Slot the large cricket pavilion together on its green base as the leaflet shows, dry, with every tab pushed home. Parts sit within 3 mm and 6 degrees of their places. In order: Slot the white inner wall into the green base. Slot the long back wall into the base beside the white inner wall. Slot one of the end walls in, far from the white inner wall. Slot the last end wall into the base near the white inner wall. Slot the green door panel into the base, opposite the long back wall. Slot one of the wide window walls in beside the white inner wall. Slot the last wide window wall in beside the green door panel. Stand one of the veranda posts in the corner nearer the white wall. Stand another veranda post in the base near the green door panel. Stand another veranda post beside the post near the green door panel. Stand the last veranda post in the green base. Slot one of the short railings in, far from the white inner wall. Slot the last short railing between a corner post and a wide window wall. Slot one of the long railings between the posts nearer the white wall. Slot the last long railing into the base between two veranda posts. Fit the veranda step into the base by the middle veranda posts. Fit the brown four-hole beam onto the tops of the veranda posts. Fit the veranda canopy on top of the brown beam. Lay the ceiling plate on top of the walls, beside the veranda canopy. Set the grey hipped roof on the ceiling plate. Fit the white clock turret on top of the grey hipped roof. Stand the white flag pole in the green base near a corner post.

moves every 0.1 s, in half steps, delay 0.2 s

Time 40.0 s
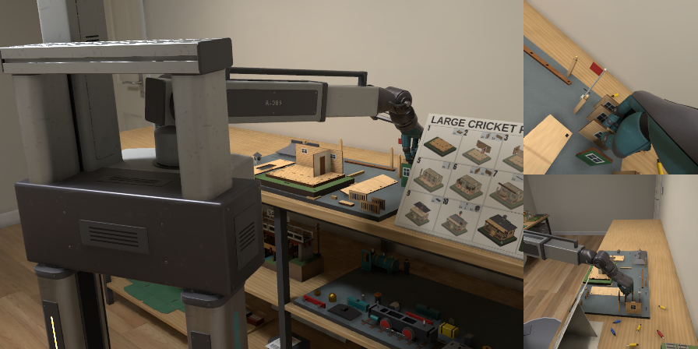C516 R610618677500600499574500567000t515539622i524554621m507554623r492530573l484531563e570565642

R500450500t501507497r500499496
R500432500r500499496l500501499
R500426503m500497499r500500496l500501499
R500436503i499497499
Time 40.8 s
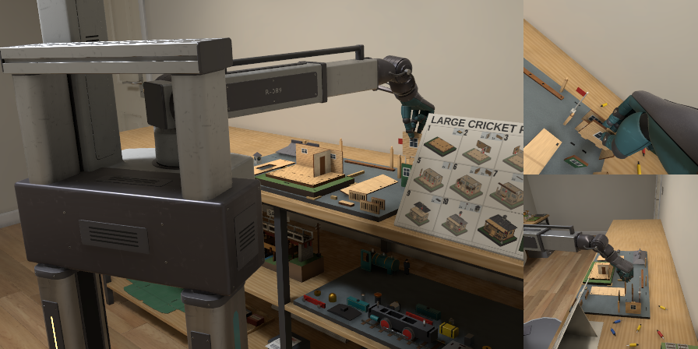C516 R609596677500600499574500567000t515538622i524553621m506554623r492529566l483531557e570547642

Rl500500502
R500500503
hold
B500503500
B499513500
B497526500
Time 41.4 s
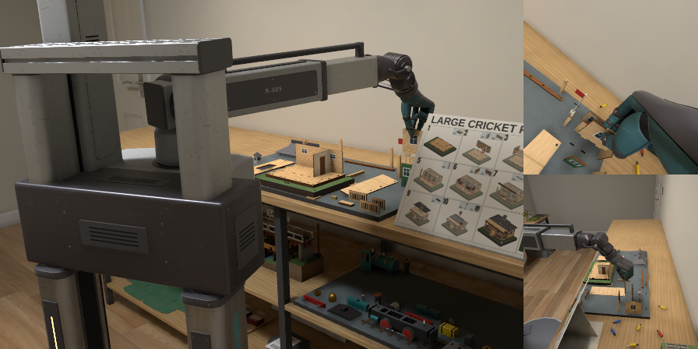C516 R609595677500600499574500567000t515538622i524553621m506554623r492529566l483531558e570545642

B495538500
B494547500
B494551499
B495551499
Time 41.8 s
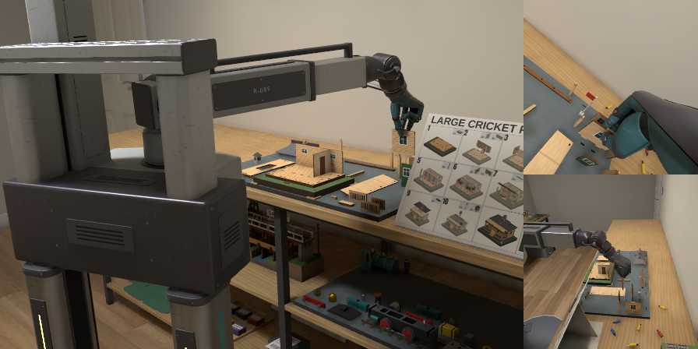C516 R600595681500600500574500567000t515538622i524553621m506554623r492529566l483531558e560545646

B495549500
B495543500
B496532500
B498518500
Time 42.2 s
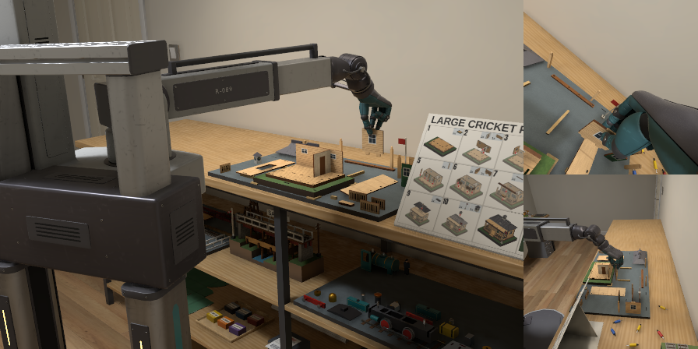C516 R578595687500600499574500567000t515538622i524553621m506554623r492529566l483531558e539545652

hold
hold
hold
hold
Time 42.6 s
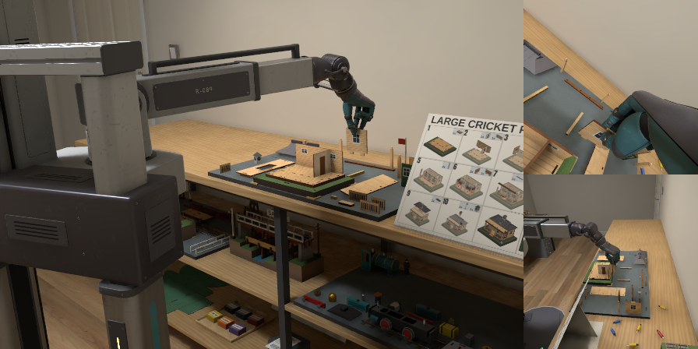C516 R569595690501600499574500567000t515538622i524553621m506554623r492529566l483531558e531545655

hold
hold
hold
R499486502500502500500
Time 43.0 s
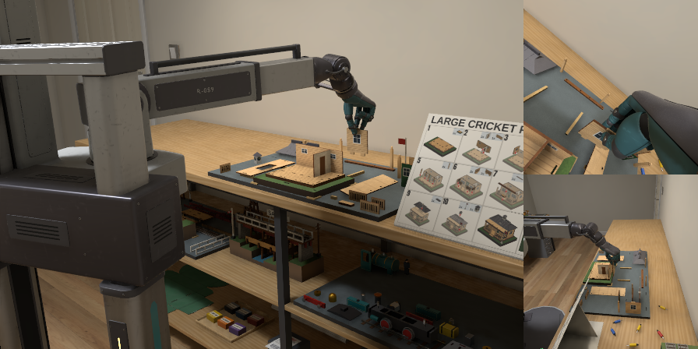C516 R570595690500600499574500567000t515538622i524553621m506554623r492529566l483531558e530545655

R495474504500506500500
R480472511500516500500
R468476517500526500500
R462484520500532500500
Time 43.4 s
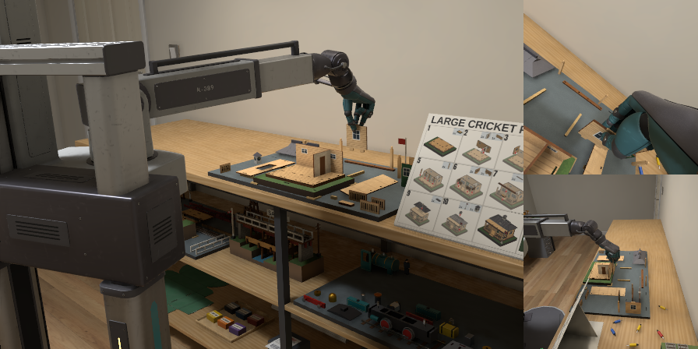C516 R569591690500600500577500564000t515538622i524553621m506554623r492529566l483531558e529542655

R461492521499536502500
R459494523499538502500
R458494522500538500500
R458494522500536500500
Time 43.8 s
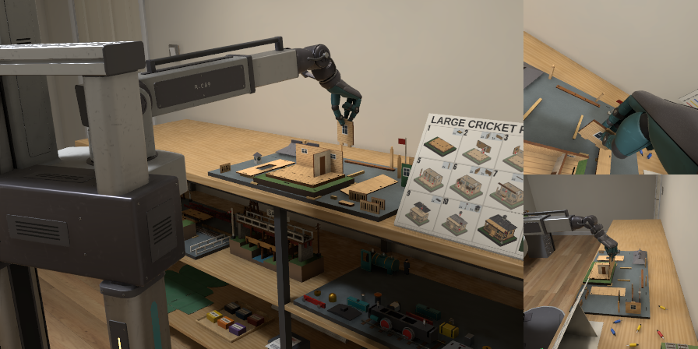C516 R560588694500600500590500543000t515538622i524553621m506554623r492529566l483531558e519539662

R459494523499536502500
R459496523499536502500
R458496522500538500500
R459494520498538499500
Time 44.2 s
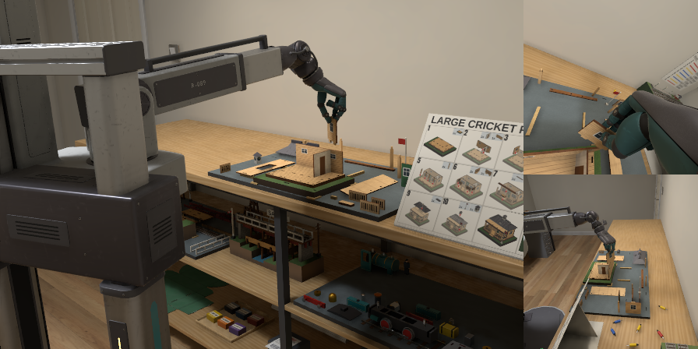C516 R551586699499600500599501516000t515538622i524553621m506554623r492529566l483531558e508538672

R461494521499536502500
R459494523499536502500
R459494523499536502500
R459496523499536502500
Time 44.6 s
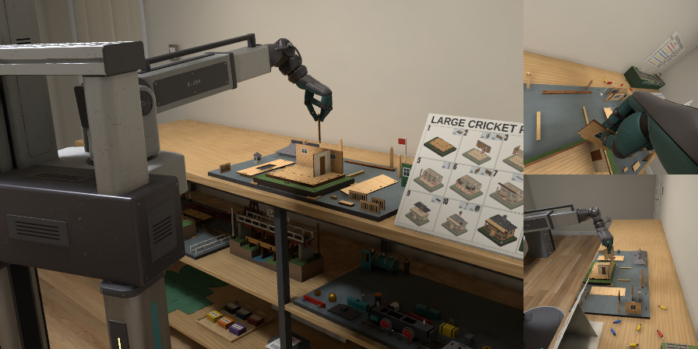C516 R542585704500600500599500487000t515538622i524553621m506554623r492529566l483531558e499537682

R461496521499536502500
R461494521499538502500
R461496521500536503500
R459498523500536503500
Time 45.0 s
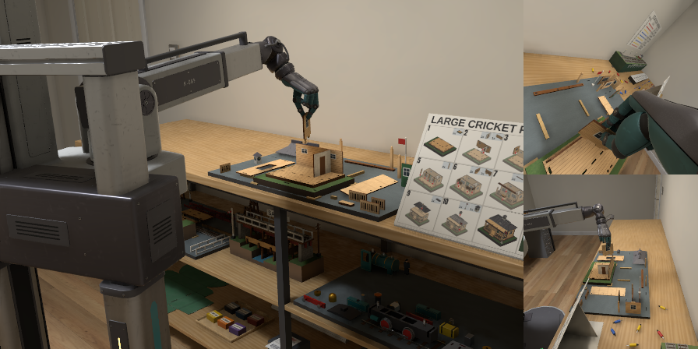C516 R532584708500600500592500460000t515538622i524553621m506554623r492529566l483531558e492536693

R458502522499536502500
R458514522499536502500
R465532519499536502500
R475562514500526503500
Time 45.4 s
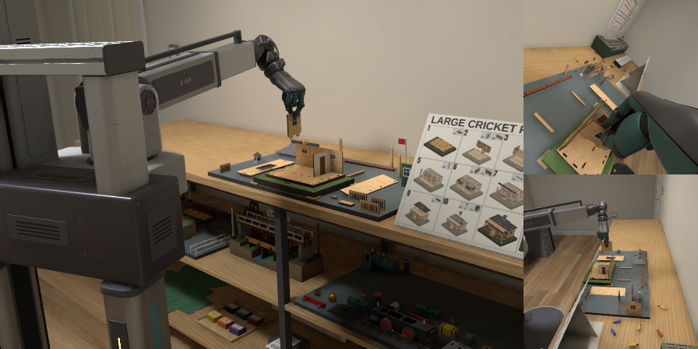C516 R523584713500600501577500436000t515538622i524553621m506554623r492529566l483531558e487535704

R487586508500514503500
R495584504
R499566502
R500546500
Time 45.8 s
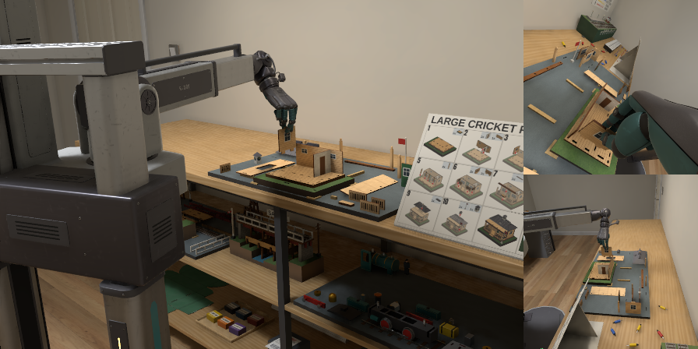C516 R518598715500600501565501424000t515538622i524553621m506554623r492529566l483531558e486546711

R500528500t502507497i499498499m500496498
R502512501
hold
hold
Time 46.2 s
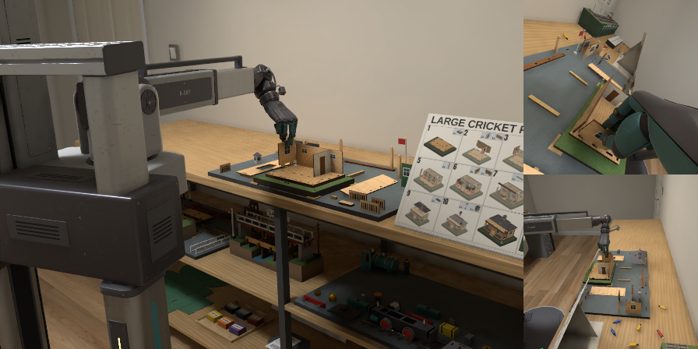C516 R518607715499600501565501424000t515538621i524553621m506554623r492529566l483531558e485555711

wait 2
R501500498
hold
R501500498
hold
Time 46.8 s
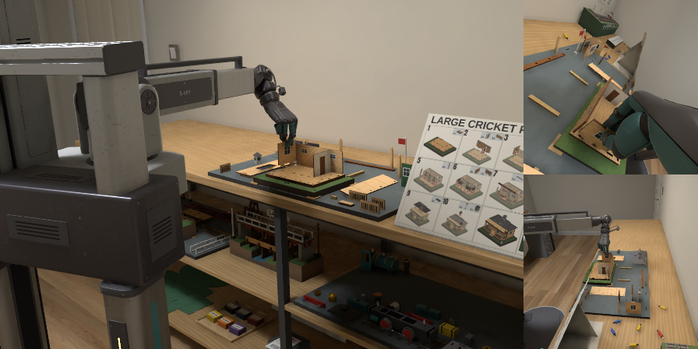C516 R518607715499600501565501424000t516538621i523553621m507554622r492529566l483531558e485555711

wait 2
R503500502500496497500
R507502505498494496500
R505504503500496497500
R503504502
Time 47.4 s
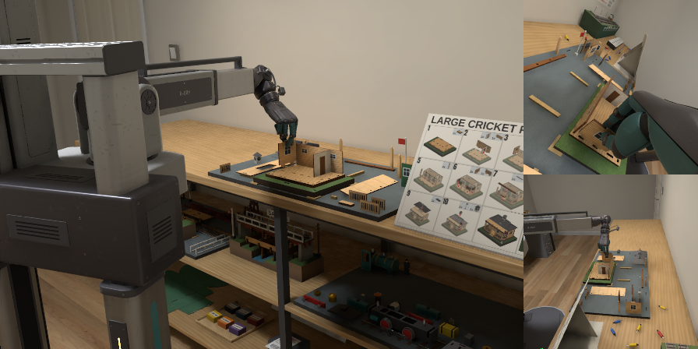C516 R518607715501600501567500425000t516538621i523553621m507554622r492529566l483531558e485555711

hold
R500504500
R500506500
R502508501
